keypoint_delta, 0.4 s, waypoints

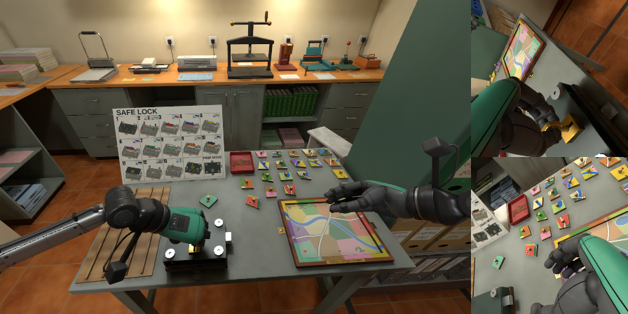R 226 366 290, -88 48 5, 28 43 86, 50, tips 15 14 124, 21 79 125, 4 79 125, -13 79 122, -28 82 110. L -109 486 263, -4 95 32, -100 -6 6, 3, tips 15 -38 125, 20 -56 125, 5 -54 125, -13 -51 122, -28 -53 109. Base. Head 0 36. Camera 1396, 0 63 78, 100 0 0

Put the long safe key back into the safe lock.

R500500500499498496501502504t500499500i500500500m500500500r500500500l500500500 L500505500505501500496500500t499484495i499509496m500507496r500501500l500500500 E500500
